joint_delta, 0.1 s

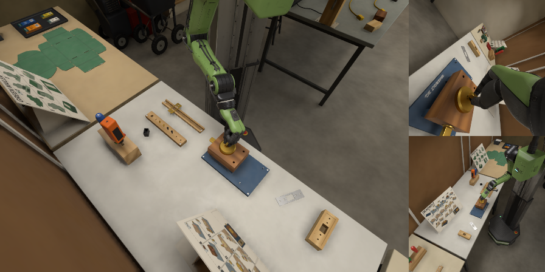R joints -29 7 123 -47 -27, 355 -206 123, 24 -35 -90, 90 42 8, 0, tips 15 37 125, 16 55 126, 7 45 66, -10 42 58. Torso joints 923. Base. Camera 718 -422 806, -52 17 -84, 30 95 1

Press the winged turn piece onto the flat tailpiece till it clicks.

R501499495505505501t500507498i501492498m500500499r500500499 B500500500
